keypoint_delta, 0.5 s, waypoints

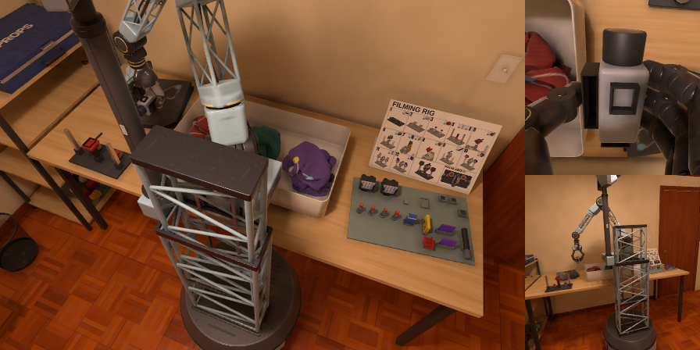R -452 912 1071, -2 100 1, -93 -2 37, 52, tips 0 -40 175, 30 36 178, 0 36 178, -30 36 178. Base. Camera 1181, 0 79 61, 100 0 0

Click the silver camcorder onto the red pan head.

R324504443485499507511499492t500530490i500484496m500483496r500483496 B500500501
